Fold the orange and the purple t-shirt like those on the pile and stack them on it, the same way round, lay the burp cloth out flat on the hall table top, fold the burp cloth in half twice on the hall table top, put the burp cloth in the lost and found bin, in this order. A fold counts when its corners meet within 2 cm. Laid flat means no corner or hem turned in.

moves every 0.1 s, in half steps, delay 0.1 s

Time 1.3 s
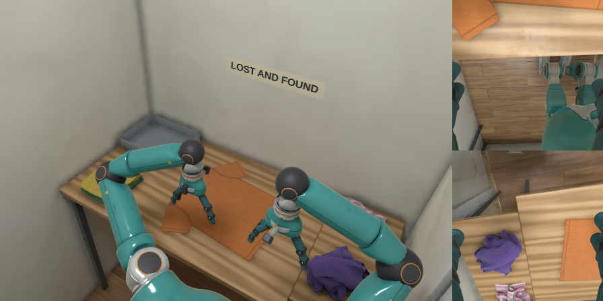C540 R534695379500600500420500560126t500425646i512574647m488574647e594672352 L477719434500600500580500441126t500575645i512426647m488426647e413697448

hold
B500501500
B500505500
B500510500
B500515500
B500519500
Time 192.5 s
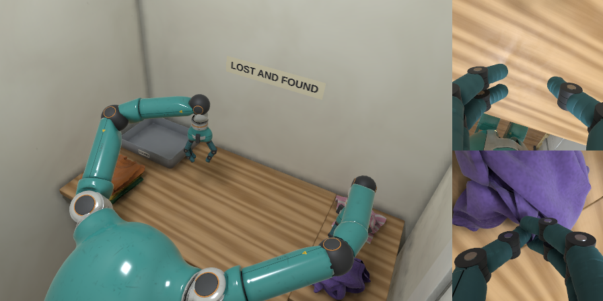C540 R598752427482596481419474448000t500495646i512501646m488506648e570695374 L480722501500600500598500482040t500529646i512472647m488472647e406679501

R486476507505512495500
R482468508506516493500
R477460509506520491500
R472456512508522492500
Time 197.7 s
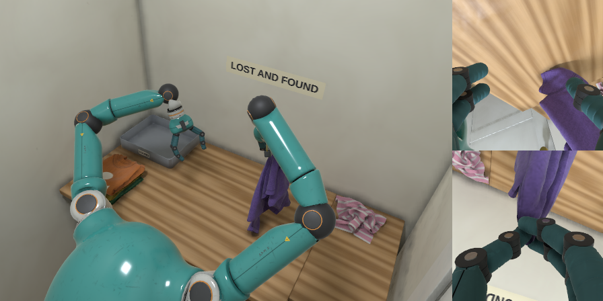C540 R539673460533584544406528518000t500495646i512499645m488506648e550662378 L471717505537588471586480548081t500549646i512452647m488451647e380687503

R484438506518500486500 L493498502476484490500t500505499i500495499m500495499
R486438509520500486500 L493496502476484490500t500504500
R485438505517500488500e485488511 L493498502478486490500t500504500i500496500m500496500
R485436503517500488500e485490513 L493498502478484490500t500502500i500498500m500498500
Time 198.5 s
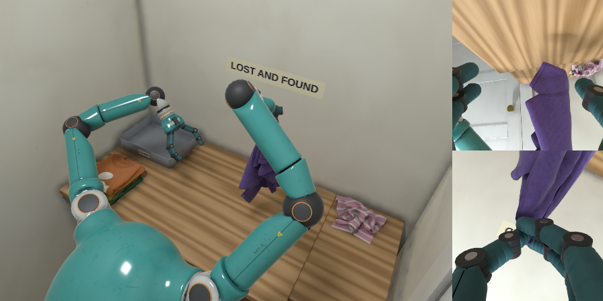C540 R533645463547561564412540527000t500495646i512497644m488506648e542656382 L469715505557569455569491572098t500558645i512443647m488443647e368693501

R490448506515500489500e484490508 L494500499480488491500t500505500i500496500m500495500
R491454504513500489500e486490505 L494500499481488493500t500502500m500498500
R493464502512500493500e489492503 L496498499487490495500t500503500i500497500m500497500
R494476501507500496500e493496504 L498498500493494496500
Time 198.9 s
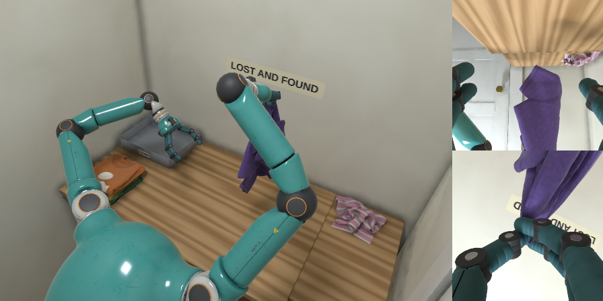C540 R531633464552550570416544532000t500496646i512495644m488506648e539654383 L468715505565558451561499579107t500562645i512439647m488439647e364695500

R498488500 L498500500494498499500
R500496500502500499500 L500500500
L500500500500500500500
hold
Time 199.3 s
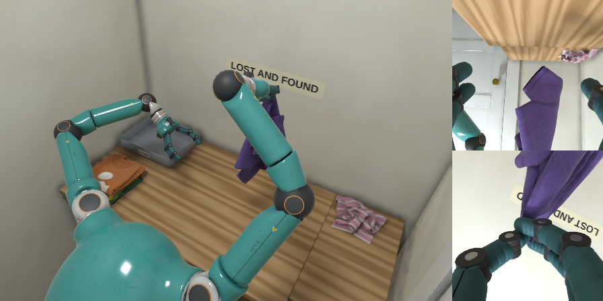C540 R531631464553547571416544533000t500496646i512495644m488506648e539653384 L468715505566556451559501580110t500564645i512437647m488437647e363695499

L500500500
hold
hold
hold
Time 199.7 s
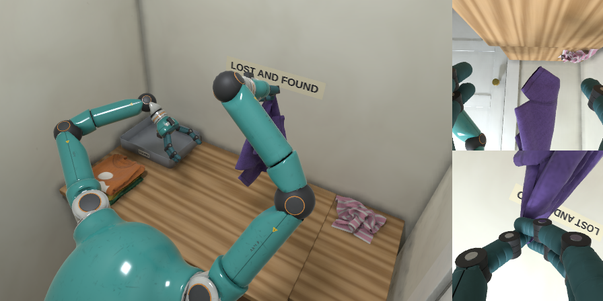C540 R531631464553547571417544533000t500496646i512495644m488506648e539654384 L468715505567556451559500581110t500564645i512437647m488437647e363695499

hold
hold
hold
hold
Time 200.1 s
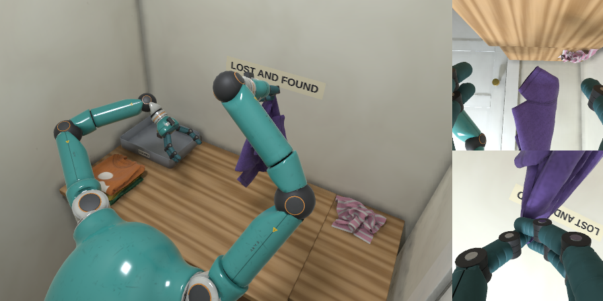C540 R531631464553547571417544533000t500496646i512495644m488506648e539654384 L468715505567556451559500580110t500564645i512437647m488437647e363695499

hold
hold
hold
hold
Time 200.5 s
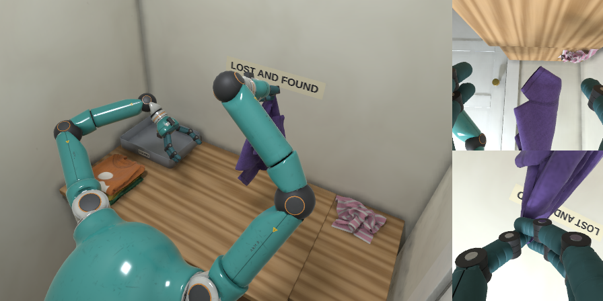C540 R531631464553547571417544533000t500496646i512495644m488506648e539654384 L468715505567556451559500580110t500564645i512437647m488437647e363695499

hold
hold
hold
hold
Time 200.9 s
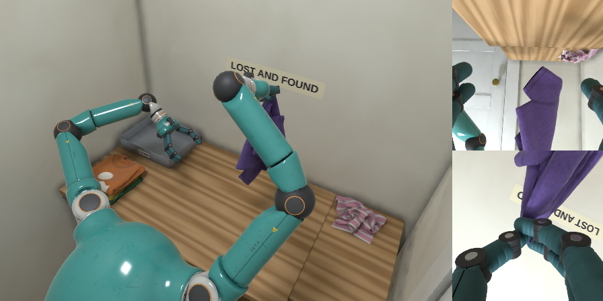C540 R531631464553547571417544533000t500496646i512495644m488506648e539654384 L468715505567556451559500580110t500564645i512437647m488437647e363695499

hold
hold
hold
hold
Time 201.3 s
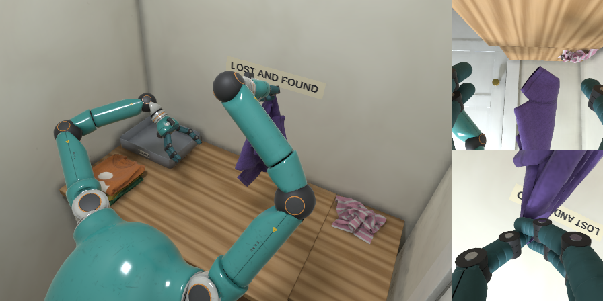C540 R531631464553547571417544533000t500496646i512495644m488506648e539654384 L468715505567556451559500580110t500564645i512437647m488437647e363695499

hold
hold
hold
hold
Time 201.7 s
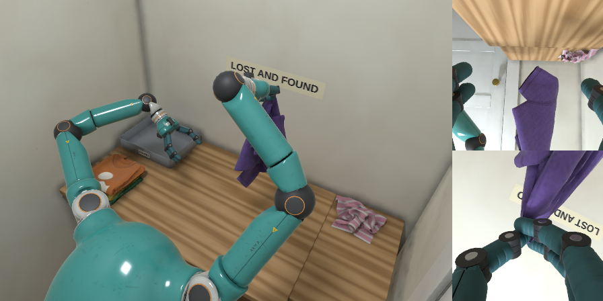C540 R531631464553547571417544533000t500496646i512495644m488506648e539654384 L468715505567556451559500580110t500564645i512437647m488437647e363695499

hold
hold
hold
hold
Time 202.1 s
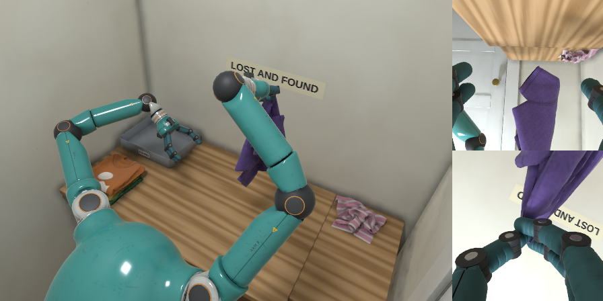C540 R531631464553547571417544533000t500496646i512495644m488506648e539654384 L468715505567556451559500580110t500564645i512437647m488437647e363695499

hold
hold
hold
hold
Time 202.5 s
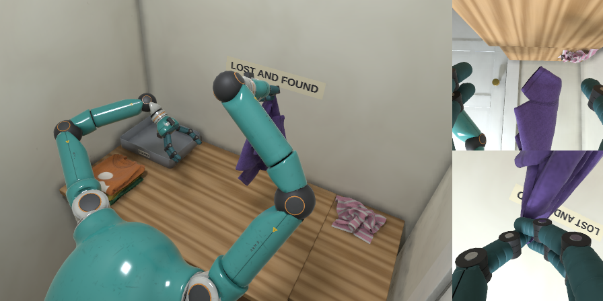C540 R531631464553547571417544533000t500496646i512495644m488506648e539654384 L468715505567556451559500580110t500564645i512437647m488437647e363695499

hold
hold
hold
hold
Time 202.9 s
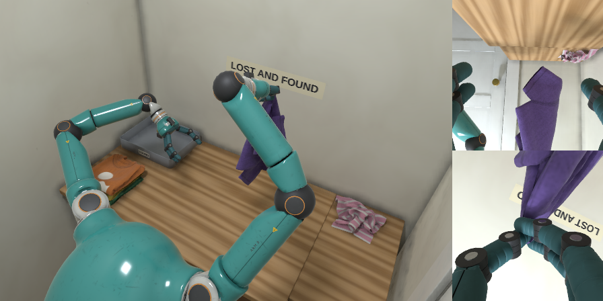C540 R531631464553547571417544533000t500496646i512495644m488506648e539654384 L468715505567556451559500580110t500564645i512437647m488437647e363695499

hold
hold
hold
hold
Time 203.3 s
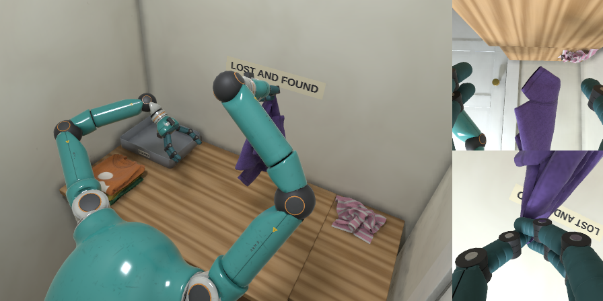C540 R531631464553547571417544533000t500496646i512495644m488506648e539654384 L468715505567556451559500580110t500564645i512437647m488437647e363695499

hold
hold
hold
hold
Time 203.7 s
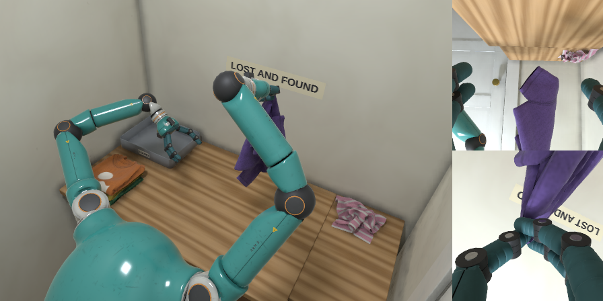C540 R531631464553547571417544533000t500496646i512495644m488506648e539654384 L468715505567556451559500580110t500564645i512437647m488437647e363695499

hold
hold
hold
hold
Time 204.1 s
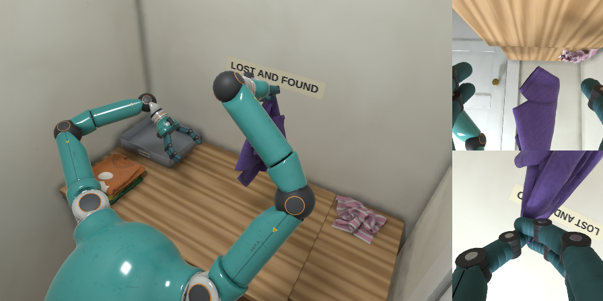C540 R531631464553547571417544533000t500496646i512495644m488506648e539654384 L468715505567556451559500580110t500564645i512437647m488437647e363695499

hold
hold
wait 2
L501494494500498500500
L505486487500494500500t500498500
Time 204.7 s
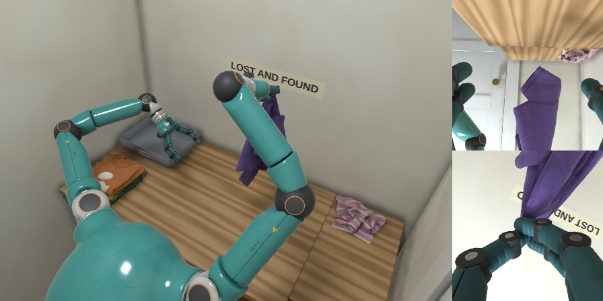C540 R531631464553547571417544533000t500496646i512495644m488506648e539654384 L468714504567556451559500581110t500564645i512437647m488437647e363695499

R500500500 L508474477500492500500i500502500m500502500
L509464469500490500500t500496500i500504500m500504500
L510454467500486500500t500493501i500504501m500504501
L510450465500484500500t500498500i500503500m500503500
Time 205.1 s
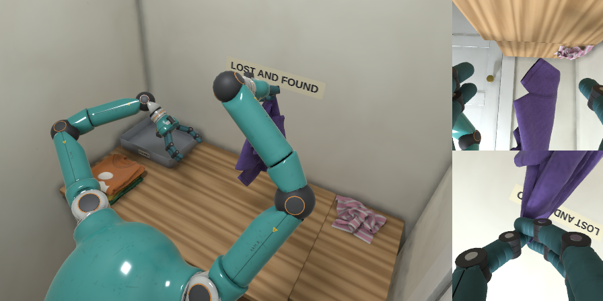C540 R531631464553547571417544533000t500496646i512495644m488506648e539654384 L470707499571556457552500585102t500560645i512440647m488440647e361693497

L511448462500484500500t500499500i500502500m500502500
L512448458500484500500t500493501i500508501m500508501
L513448456500484500500t500497500i500503500m500503500
L513448456500484500500t500499500i500501500m500501500e502476490
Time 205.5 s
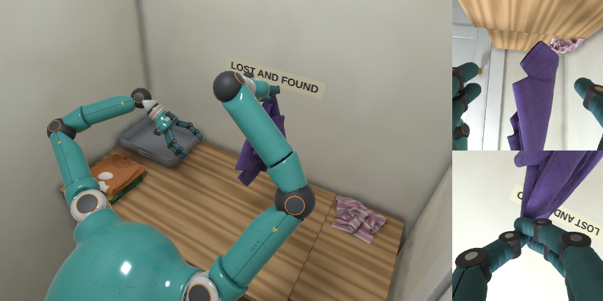C540 R531631464553547571417544533000t500496646i512495644m488506648e539654384 L473695490575557466541500591091t500554646i512446647m488446647e360690496

L515446456500486500500t500493500i500506500m500506500
L517444457500486500500t500498499i500503499m500503499
L516446459500484500500t500498499i500503499m500503499
L514452460500484498500t500498500i500502500m500502500e518482502
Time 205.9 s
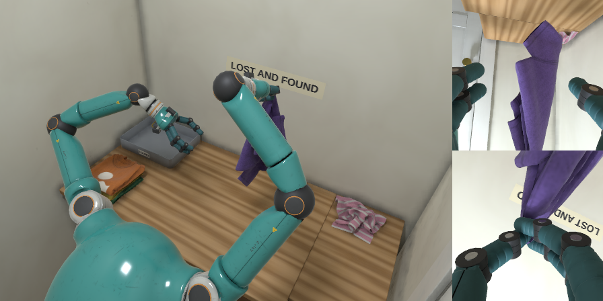C540 R531631464553547571417544533000t500496646i512495644m488506648e539654384 L476683481579557475530500595085t500552645i512449647m488449647e363684494

L511456462500486498500t500488500i500509500m500509500e521486505
L509464469498488500500t500499500i500501500m500501500e524484504
L508470477498492500500t500496500i500505500m500505500e518486502
L504478483500494500500t500504500i500498500m500498500
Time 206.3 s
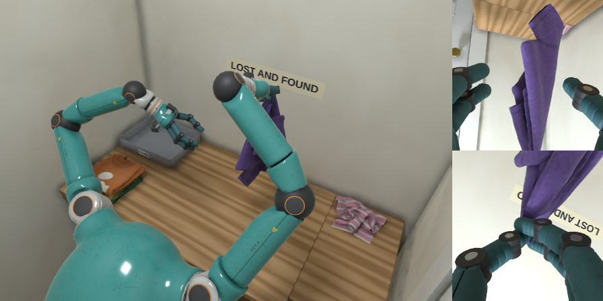C540 R531631464553547571417544533000t500496646i512495644m488506648e539654384 L478675474581556482521500598076t500547646i512454647m488454647e367681495

hold
L499498498
hold
hold
hold
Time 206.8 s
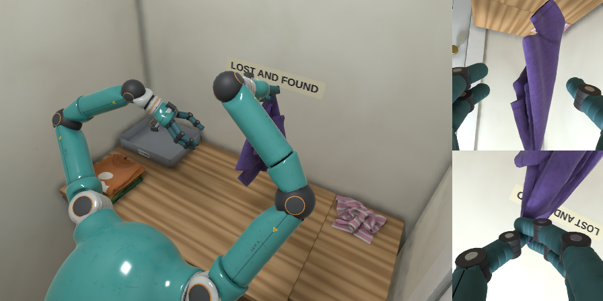C540 R531631464553547571417544533000t500496646i512495644m488506648e539654384 L478674473581556484520500598079t500549646i512453647m488453647e368680495

L501496494500498498500
L501490486499494496500t500499500
L506480475499490494500t500495500i500503500m500503500e512496503
L512474468502486492500t500496500e523492506
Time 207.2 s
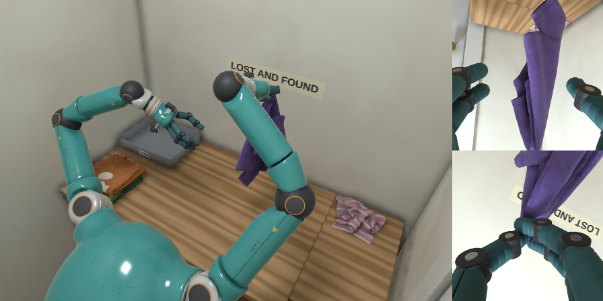C540 R531631464553547571417544533000t500496646i512495644m488506648e539654384 L479671470583554487516500599077t500547646i512453647m488453647e369679495

R500500500 L517472463502484492500t500495500i500504500m500504500e530484503
L520468460501482488500t500489499i500509499m500509499e533478500
L524468459499478485500t500501500i500501500m500501500e539474499
L528470461499478485500t500493500i500507500m500507500e546470497
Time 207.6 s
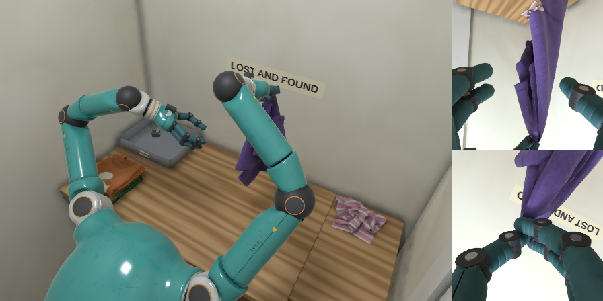C540 R531631464553547571417544533000t500496646i512495644m488506648e539654384 L483664462588547500501498600063t500539645i512460646m488460646e376675495

L532472460501476486500t500501500i500501500m500501500e556468497
L536476461501474486500t500497500i500504500m500504500e565466493
L538482462500474484500t500497500e571466488
L539488466500474484500t500492499i500506500m500506500e576466485
